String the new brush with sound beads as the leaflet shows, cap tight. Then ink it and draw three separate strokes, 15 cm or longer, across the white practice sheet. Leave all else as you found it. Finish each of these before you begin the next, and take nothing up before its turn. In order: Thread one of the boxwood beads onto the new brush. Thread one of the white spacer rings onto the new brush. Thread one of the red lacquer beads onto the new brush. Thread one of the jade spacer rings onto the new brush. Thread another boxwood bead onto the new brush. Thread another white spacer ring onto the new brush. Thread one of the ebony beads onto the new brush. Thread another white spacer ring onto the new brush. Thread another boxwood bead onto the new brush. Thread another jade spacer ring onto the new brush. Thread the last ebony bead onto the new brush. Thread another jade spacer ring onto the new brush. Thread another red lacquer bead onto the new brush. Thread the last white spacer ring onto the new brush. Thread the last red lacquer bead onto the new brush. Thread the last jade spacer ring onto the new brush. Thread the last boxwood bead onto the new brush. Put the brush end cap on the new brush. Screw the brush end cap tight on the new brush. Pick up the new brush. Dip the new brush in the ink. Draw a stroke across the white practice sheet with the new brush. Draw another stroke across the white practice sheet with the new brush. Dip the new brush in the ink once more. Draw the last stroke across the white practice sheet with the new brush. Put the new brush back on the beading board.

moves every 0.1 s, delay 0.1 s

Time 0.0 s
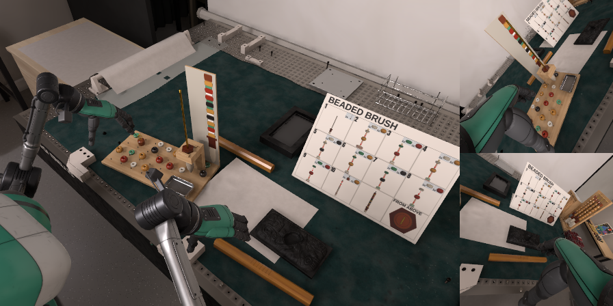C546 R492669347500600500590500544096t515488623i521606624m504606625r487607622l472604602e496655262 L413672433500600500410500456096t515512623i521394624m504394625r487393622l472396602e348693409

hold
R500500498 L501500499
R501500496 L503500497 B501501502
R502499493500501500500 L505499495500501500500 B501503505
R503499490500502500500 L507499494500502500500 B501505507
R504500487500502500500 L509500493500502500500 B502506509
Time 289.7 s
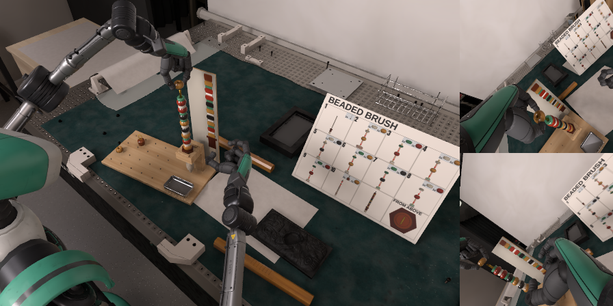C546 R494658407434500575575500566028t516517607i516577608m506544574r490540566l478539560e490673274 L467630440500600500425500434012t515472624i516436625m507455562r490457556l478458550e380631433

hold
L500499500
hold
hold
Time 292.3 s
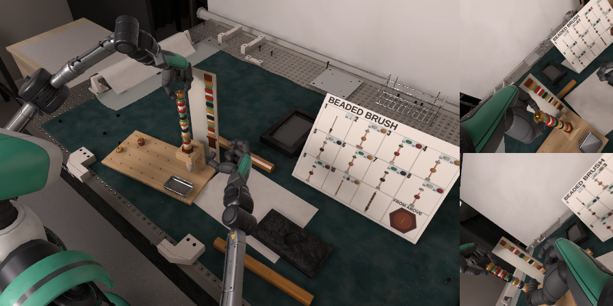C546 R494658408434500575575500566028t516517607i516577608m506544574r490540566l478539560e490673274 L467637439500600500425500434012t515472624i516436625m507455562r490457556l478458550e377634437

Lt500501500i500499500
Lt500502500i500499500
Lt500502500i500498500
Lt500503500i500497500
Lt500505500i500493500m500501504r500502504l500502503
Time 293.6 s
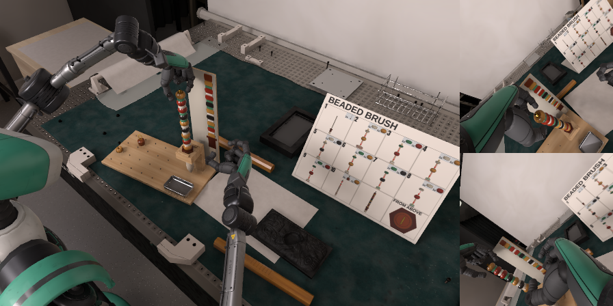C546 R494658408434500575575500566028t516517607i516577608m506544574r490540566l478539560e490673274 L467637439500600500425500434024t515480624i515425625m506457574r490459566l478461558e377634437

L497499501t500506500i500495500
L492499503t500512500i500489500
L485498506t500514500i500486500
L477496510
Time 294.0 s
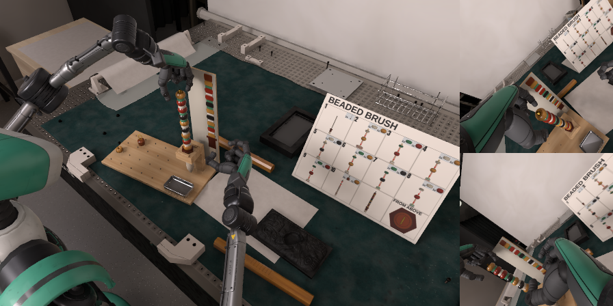C546 R494658407434500575575500566028t516517607i516577608m506544574r490540566l478539560e490673274 L463637441500600500425500434043t515492624i515413626m506456574r490459566l478461560e375635438

L470498515500502500500
L465503520500505500500
L464513523500508501500e463516518
L467526522499509501500
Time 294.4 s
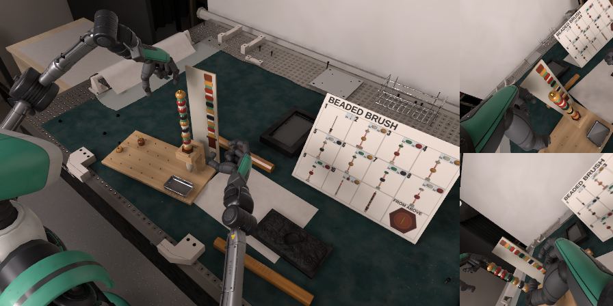C546 R494658408434500575575500566028t516517607i516577608m506544574r490540566l478539560e490673274 L449640449500600501420501440047t515495624i515411625m506456574r490459566l478461560e363640445

L471536520499510500500
L473540520500510500500
L474540521500509500500
L474540521500509501500
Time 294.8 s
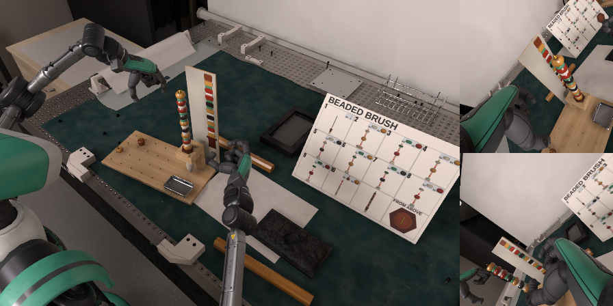C546 R494658408434500575575500566028t516517607i516577608m506544574r490540566l478539560e490673274 L439654457501600500413501450047t515495624i515411625m506456574r490459566l478461560e346652451

L475539521500510501500
L476537521500510500500
L476537521499509500500e465516497
L475537522499509500500
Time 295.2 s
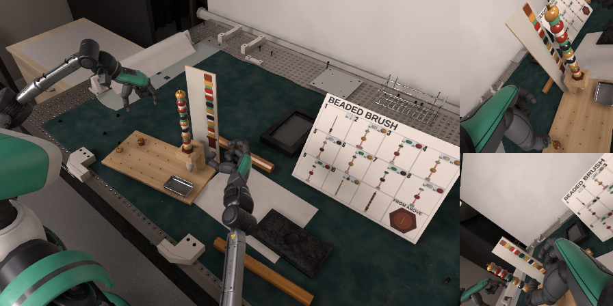C546 R494658408434500575575500566028t516517607i516577608m506544574r490540566l478539560e490673274 L429670466500600500407500463047t515495624i515411625m506456574r490459566l478461560e332661451

L475539522500509500500
L477540521500510500500
L481542517500509500500
L486543512500508500500
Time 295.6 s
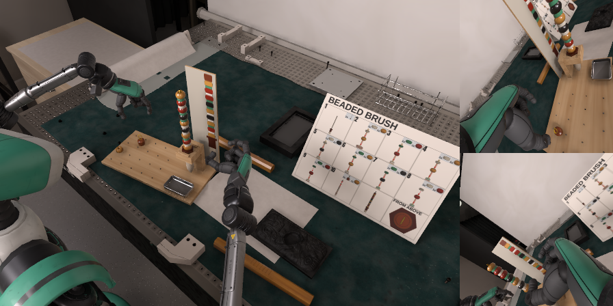C546 R493658407434500575575500566028t516517607i516577608m506544574r490540566l478539560e491674274 L420687474500600500403500476047t515495624i515411625m506456574r490459566l478461560e320667448

L492541506500506500500
L496537502
L498528500
L499519499
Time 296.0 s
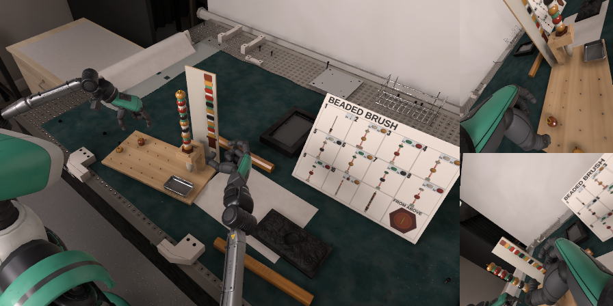C546 R494658408434500575575500566028t516517607i516577608m506544574r490540566l478539560e491674274 L418703476500600500402500481047t515495624i515411625m506456574r490459566l478461560e316671446

L499510499
L500504500
hold
hold
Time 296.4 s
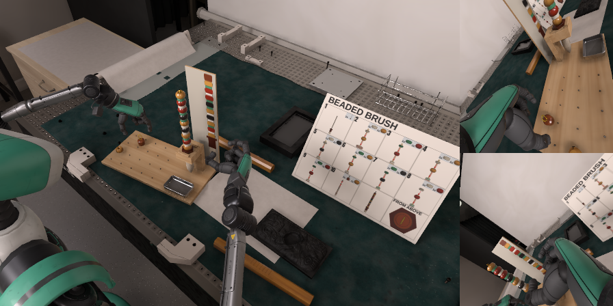C546 R494658408434500575575500566028t516517607i516577608m506544574r490540566l478539560e491674274 L418705476500600500402500481047t515495624i515411625m506456574r490459566l478461560e316671446

hold
Lt500501501i501499500m500500501
Lt500504501i502495501m499499512
Lt500510500i505489500m498488532
Lt500513499i506487499m499459546
Lt500512498i507490498m501446536
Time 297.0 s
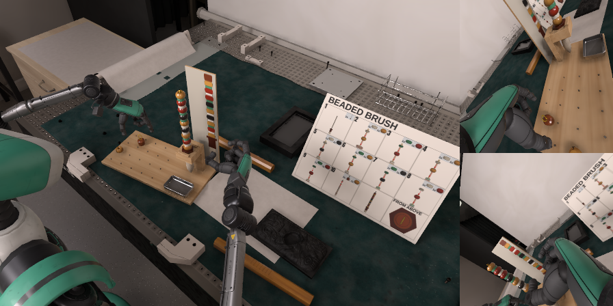C546 R494658408434500575575500566028t516517607i516577608m506544574r490540566l478539560e491674274 L418705476500600500402500481069t515505624i520399626m505443610r490459566l478461560e316671446

Li504495499m502452516
Lm501473502
hold
hold
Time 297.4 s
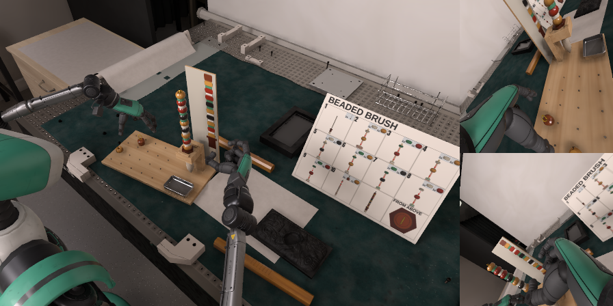C546 R494658408434500575575500566028t516517607i516577608m506544574r490540566l478539560e491674274 L418705476500600500402500481096t515512623i524395624m506394626r490459566l478461560e316671446

hold
L500506500t500490502i500505501m500506500
L500512501t500484502i500511501m500511500
L500515501t500485501i500513501m500512500e498500499
L500515501t500490500i500511500m500512500
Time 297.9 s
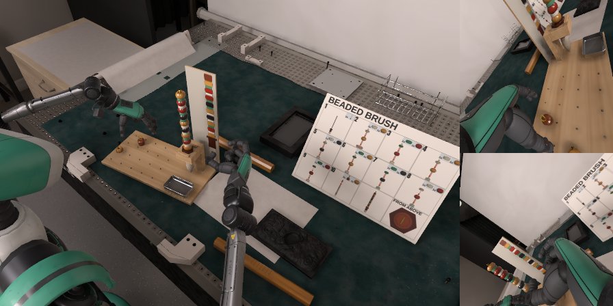C546 R494658408434500575575500566028t516517607i516577608m506544574r490540566l478539560e491674274 L418709476500600500402500481078t515498625i523406626m506404625r490459566l478461560e315672446

L500515501t500491500i500511500m500512500
L500515501t500488500i500510500m500512500
L500513501t500488500i500511500m500512500
L500512501t500491500i500511500m500511500
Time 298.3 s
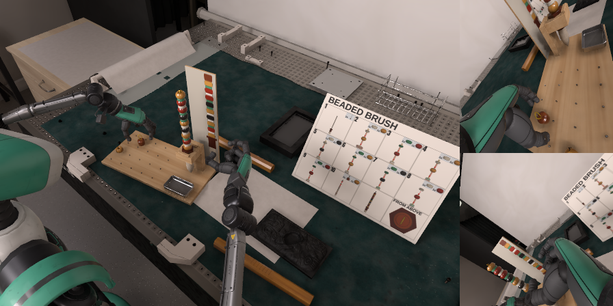C546 R494658408434500575575500566028t516517607i516577608m506544574r490540566l478539560e490674274 L418715477500600500402500481055t515487625i523417626m506417625r490459566l478461560e315673445

L500509500t501492499i500505500m500505499r500500499l501500499
L500506499t500501500i500502500m500501500r500501500l501500500
Lt500499500i500503500m500502500
Lt501484496i499511498m500509498r500500499l500500499
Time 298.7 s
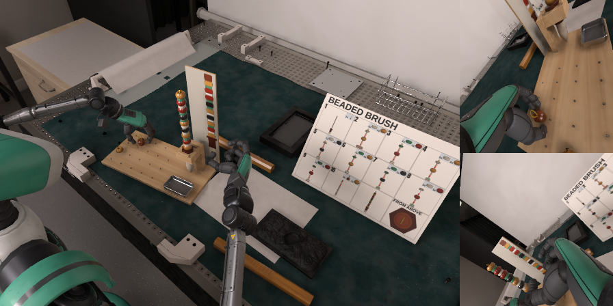C546 R494658408434500575575500566028t516517607i516577608m506544574r490540566l478539560e490674274 L418718477500600500402500481041t515480625i523425626m506424625r490460566l479461559e315674445

Lt500499500i500501500m500502500r500499500l500501500
L500500500
Lr500500501l500500501
Lt500499500i500504500m500502500
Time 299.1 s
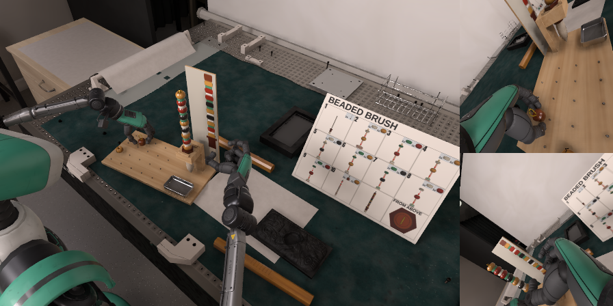C546 R494658408434500575575500566028t516517607i516577608m506544574r490540566l478539560e490674274 L418718477500600500402500481035t515478624i523427626m506427625r490459566l479461559e315674445

Lt500495500i500506500m500505500
Lt500494500i500506500
Lt500495500i500506500m500504500
Lt500496500i500506500m500505500
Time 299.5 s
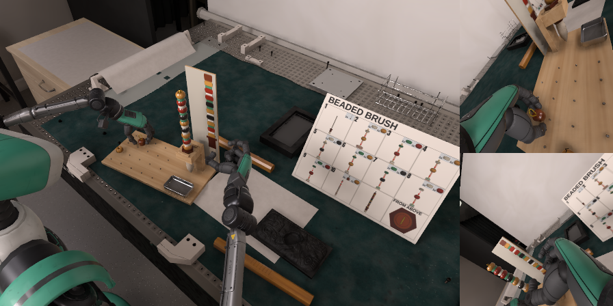C546 R494658408434500575575500566028t516517607i516577608m506544574r490540566l478539560e490674274 L418718477500600500402500481025t515473624i523434626m506432625r490460566l479461560e315674445

Lt500496500i500506500
Lt500501500i500501499m500505500
Lm500505500
Lt500495499i500505499m500501500
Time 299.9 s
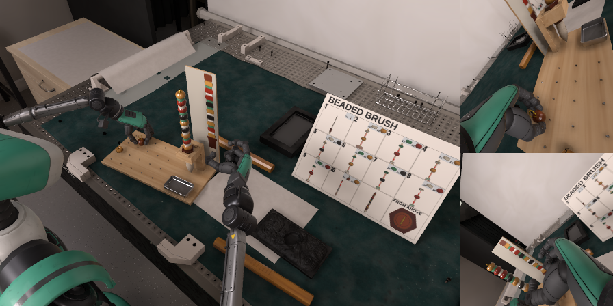C546 R494658408434500575575500566028t516517607i516577608m506544574r490540566l478539560e490674274 L418718477500600500402500481022t515473625i524437626m506436625r490460566l479461560e315674445

Lt501486496i499508498m500502498r500500498l500500498
Lt501485496m500502498r500500497
Lt501485496i499508498m500505498l501500497
Lt502485496i499509498m500506498r500500497
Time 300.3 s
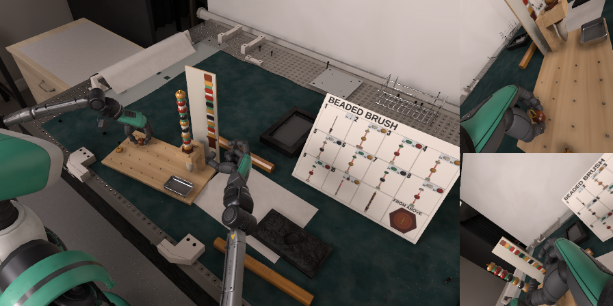C546 R494658408434500575575500566028t516517607i516577608m506544574r490540566l478539560e490674274 L418718477500600500402500481019t515471624i524438626m506436625r490460564l479461558e315674445

Lr500500497l501499497
Lt502485496i498510497
L500499500r500500497l500500498
L499496500l500500498
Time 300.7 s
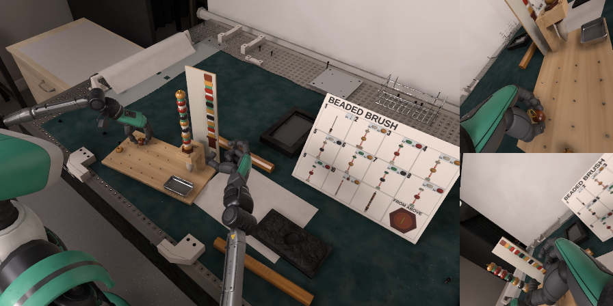C546 R494658408434500575575500566028t516517607i516577608m506544574r490540566l478539560e490674274 L418718477500600500402500481018t515471624i524438626m506437625r491460560l479460554e315674445

L499491500r499500497l500500498
L500484500
L501478499t503485496r500499498l500499498
L502471499500498500500
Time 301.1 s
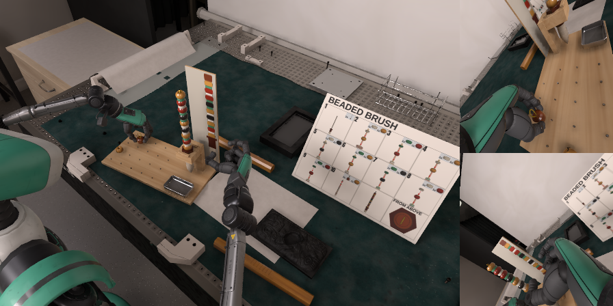C546 R494658408434500575575500566028t516517607i516577608m506544574r490540566l478539560e490674274 L418714477500600500402500481018t515471624i524438626m506437625r490460558l479460552e315673445

L504465498500496500500
L507458494500491500500r499499499l500499499
L510452489500487500500
L515451485500485500500t502483495i498511496r499498499e517486507
